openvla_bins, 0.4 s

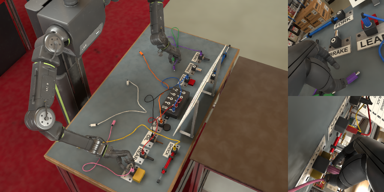R -61 333 1455, 53 83 -18, 83 -45 33, 11, tips 14 22 105, 13 56 106, 5 36 61, -9 34 53, -18 33 49. L 180 -198 1855, 3 62 78, -100 2 2, 13, tips 13 -22 105, 13 -57 105, 5 -37 62, -9 -34 55, -17 -33 50. Base. Camera 1381, -3 -63 -78

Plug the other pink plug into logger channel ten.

116 106 126 128 128 128 35 127 129 128 127 128 128 128 128 128 128 128 129 128 128 128 128 128 128 128 128 128 40 128 128 128 128 128 128 128 128 128 128 128 128 128 128 128 128 128 128
